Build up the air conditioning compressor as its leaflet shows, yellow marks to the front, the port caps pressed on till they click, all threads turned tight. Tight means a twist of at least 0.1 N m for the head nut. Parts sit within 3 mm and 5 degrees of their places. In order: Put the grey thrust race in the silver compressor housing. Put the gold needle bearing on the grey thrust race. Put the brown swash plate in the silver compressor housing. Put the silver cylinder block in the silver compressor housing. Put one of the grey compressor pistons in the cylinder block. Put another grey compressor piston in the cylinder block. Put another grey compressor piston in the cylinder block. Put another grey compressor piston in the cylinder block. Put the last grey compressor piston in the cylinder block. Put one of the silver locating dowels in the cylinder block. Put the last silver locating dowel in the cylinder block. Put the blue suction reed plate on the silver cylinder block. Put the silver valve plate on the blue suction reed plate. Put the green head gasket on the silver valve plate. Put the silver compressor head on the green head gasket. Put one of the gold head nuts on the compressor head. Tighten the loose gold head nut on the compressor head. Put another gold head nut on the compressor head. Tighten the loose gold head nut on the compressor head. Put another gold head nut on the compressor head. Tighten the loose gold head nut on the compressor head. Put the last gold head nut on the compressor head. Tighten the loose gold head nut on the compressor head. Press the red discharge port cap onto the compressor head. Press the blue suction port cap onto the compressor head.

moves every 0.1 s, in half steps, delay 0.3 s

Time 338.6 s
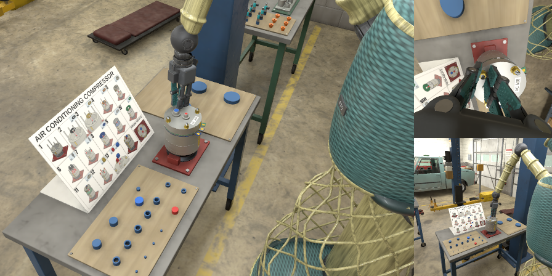C542 R493695507498600492568495426010e540528530

hold
R502498499500512500500
R502498499498522499500
R502498499498524499500
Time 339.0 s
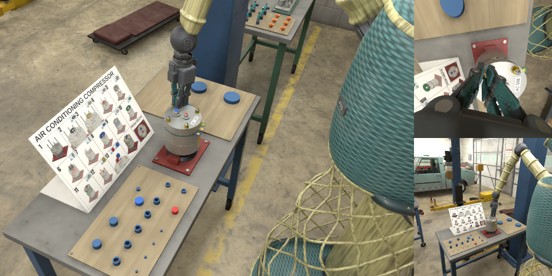C542 R493695507498600492567495426007e540528529

R502498499499522498500
R502498499500514500500
R502498499500506500500
hold
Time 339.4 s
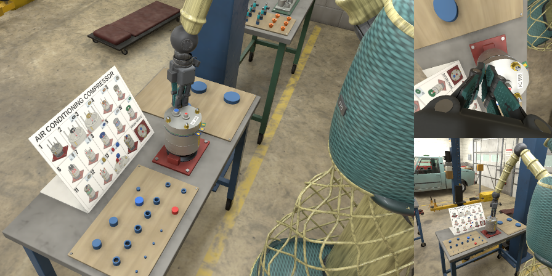C542 R493695507498600492556494417006e540527528

hold
R502498499498508499500
R502498499498516499500
hold
